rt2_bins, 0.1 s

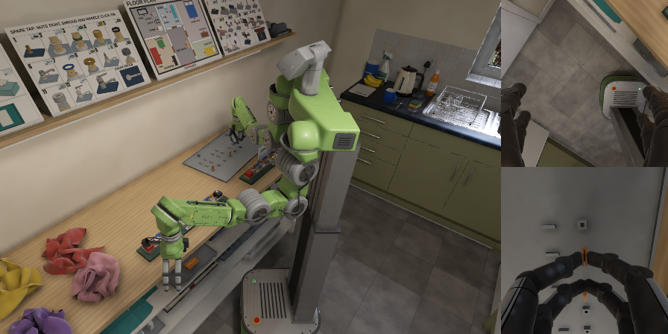R 267 -663 945, 0 -1 -100, -83 56 -1, 0, tips 18 -7 145, 18 8 145, -18 4 145, -18 -5 145. L 480 420 1147, 0 0 -100, 0 -100 0, 126, tips 18 74 147, 18 -74 147, -18 -74 147, -18 74 147. Base. Camera 311 1092 2068, -6 -80 -60, -100 4 5

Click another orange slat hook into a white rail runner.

0 137 146 129 129 128 126 255 128 128 128 128 128 128 128 128 128 128 128 128 128 128 128 128 128 128 0 128 128 128 128 128 128 128 128 128 128 128 128 128 128 128
